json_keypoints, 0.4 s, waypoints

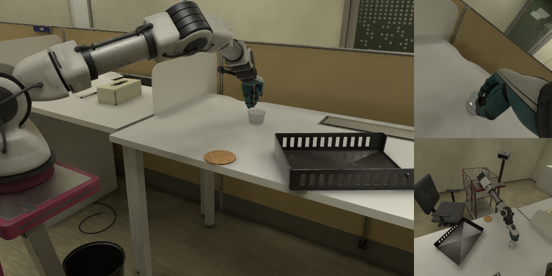R 1121 -241 89, 15 2 -99, 99 8 15, 20, tips 15 28 124, 24 63 125, 6 64 125, -10 42 56. Camera -111 -856 504, 77 51 -38, 55 -84 -1
{"arm": {"points": [1103.3, -242.6, 207.1, 1101.5, -242.4, 85.5, 1141.0, -239.0, 91.5], "thumb": [15.3, 28.2, 124.0], "index": [23.9, 63.2, 125.2], "middle": [5.8, 63.5, 124.9], "ring": [-9.8, 42.3, 56.2]}}

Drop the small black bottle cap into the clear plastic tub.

{"arm": {"points": [1133.3, -249.4, 183.4, 1141.3, -248.8, 63.0, 1166.5, -246.7, 67.4], "thumb": [16.2, 39.5, 121.0], "index": [22.8, 56.8, 123.5], "middle": [6.4, 57.1, 122.3], "ring": [-9.9, 42.3, 56.1]}}
